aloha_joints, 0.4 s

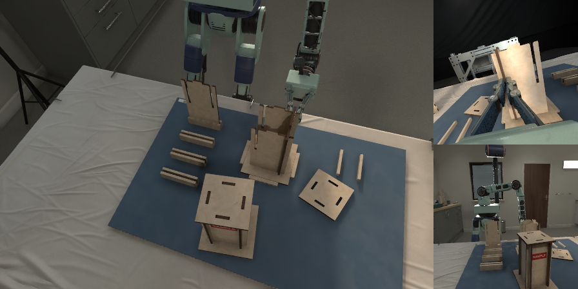R joints -71 77 -4 97 69 -84 -4, 473 403 144, 100 3 0, 3 -100 0, 5. Torso joints 387. Base. Camera 1000 425 838, -47 -25 -85, -35 93 -8
[-1.244, 1.346, -0.071, 1.698, 1.206, -1.471, -0.064, 0.04, 0.387, 0.000, 0.000, 0.000]

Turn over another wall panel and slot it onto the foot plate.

[-1.244, 1.355, -0.071, 1.690, 1.208, -1.472, -0.064, 0.00, 0.387, 0.000, 0.000, 0.000]
